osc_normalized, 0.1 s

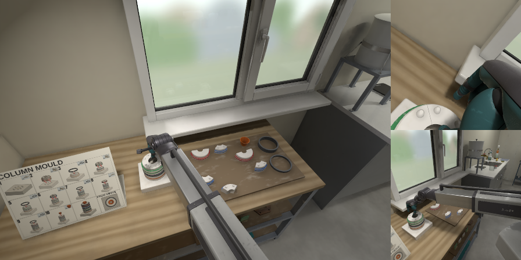R 522 663 153, -2 20 -98, 72 69 12, 24, tips 15 17 122, 15 77 123, 6 36 87, -8 32 78, -18 32 70. Base. Camera 30 207 883, 68 29 -68, 40 -92 0

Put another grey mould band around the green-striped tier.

[0.048, -0.099, 0.051, -0.022, -0.002, -0.040, 0.48, 0.000, 0.000, 0.000, 0.000, 0.000, 0.000, 0.000, 0.000, 0.000, 0.000, 0.000, 0.000, 0.000, 0.000, 0.000, 0.000, 0.000, 0.000]
